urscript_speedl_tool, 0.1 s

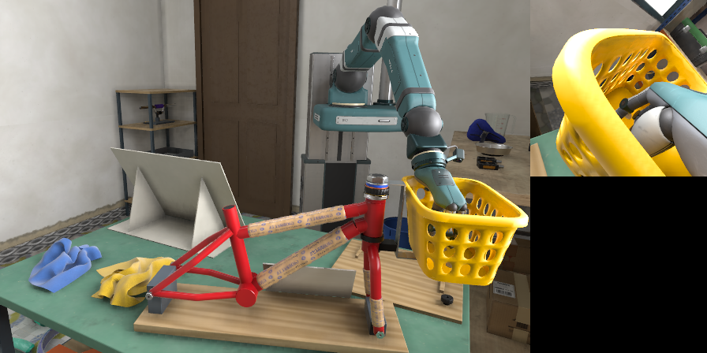R 346 299 678, 0 100 0, 5 0 -100, 2, tips 2 34 124, 28 56 125, 7 45 70. Base. Camera 1234, 0 26 97, 100 -2 0

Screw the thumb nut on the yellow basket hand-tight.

speedl(in_tool([0.000, 0.000, 0.000, 0.00, 0.00, 0.00]), a=5)
rq_move(255)
set_thumb([0.000, 0.000, 0.000])
set_index([-0.002, 0.011, -0.002])
set_middle([0.000, 0.000, 0.000])
set_base([0.000, 0.000, 0.00])
